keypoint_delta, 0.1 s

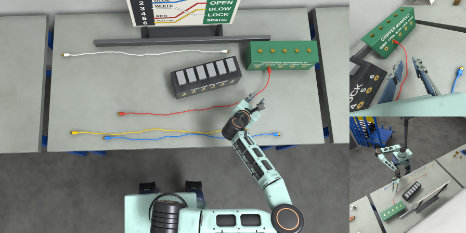R 356 1251 338, 52 64 57, 74 1 -68, 33. Base. Camera 1352, 0 98 20, 100 0 0

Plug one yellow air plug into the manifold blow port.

R473503489526502484514502472 B500500500
